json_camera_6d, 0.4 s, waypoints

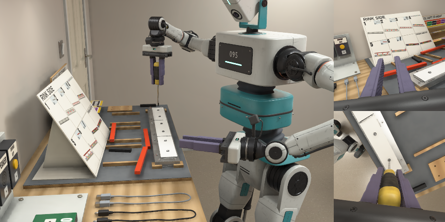R -42 -132 1725, 1 96 28, -85 -14 50, 29. L 54 90 1115, -94 -8 33, 34 -27 90, 24. Base. Camera 531, -1 -96 -28
{"right": {"position": [-0.042, -0.132, 1.725], "rotation": [-0.521, 0.244, -0.818, -0.853, -0.138, 0.502], "gripper": 0.029}, "left": {"position": [0.054, 0.090, 1.115], "rotation": [-0.015, -0.960, -0.281, 0.338, -0.269, 0.902], "gripper": 0.024}, "base": [0.000, 0.000, 0.000]}

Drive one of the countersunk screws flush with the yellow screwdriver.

{"right": {"position": [-0.041, -0.136, 1.724], "rotation": [0.088, 0.276, -0.957, -0.996, 0.034, -0.082], "gripper": 0.019}, "left": {"position": [0.054, 0.090, 1.115], "rotation": [-0.014, -0.960, -0.280, 0.338, -0.268, 0.902], "gripper": 0.024}, "base": [0.000, 0.000, 0.000]}
